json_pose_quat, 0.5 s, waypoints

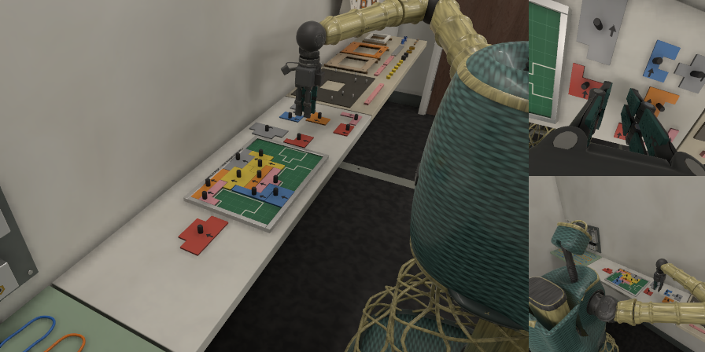R 565 -342 81, 0 1 -100, -11 -99 -1, 28. Camera 242 836 657, 30 -76 -57, -93 -37 1
{"arm": {"position": [0.565, -0.342, 0.081], "rotation": [0.004, -0.998, 0.056, -0.002], "gripper": 0.028}}

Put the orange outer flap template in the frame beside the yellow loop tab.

{"arm": {"position": [0.558, -0.445, 0.061], "rotation": [-0.001, -0.998, 0.057, -0.001]}}
